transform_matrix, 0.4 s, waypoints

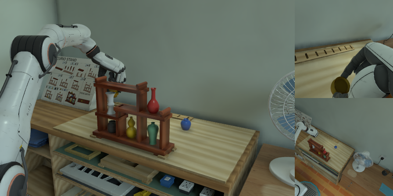R 783 266 173, 14 10 -99, 62 -78 1, 21, tips 21 36 176, 22 94 178, 10 63 89, -15 60 80, -31 60 72. Base. Camera -153 -505 475, 82 51 -28, 53 -85 0
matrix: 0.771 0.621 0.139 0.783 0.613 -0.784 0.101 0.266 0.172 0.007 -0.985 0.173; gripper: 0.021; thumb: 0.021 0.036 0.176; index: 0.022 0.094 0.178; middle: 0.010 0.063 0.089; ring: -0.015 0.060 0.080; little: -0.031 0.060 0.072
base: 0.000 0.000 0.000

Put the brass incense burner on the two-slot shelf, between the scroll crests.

matrix: 0.710 0.693 0.125 0.747 0.683 -0.721 0.119 0.216 0.173 0.001 -0.985 0.300; gripper: 0.006; thumb: 0.022 0.049 0.173; index: 0.024 0.080 0.174; middle: 0.010 0.063 0.090; ring: -0.015 0.061 0.080; little: -0.030 0.059 0.072
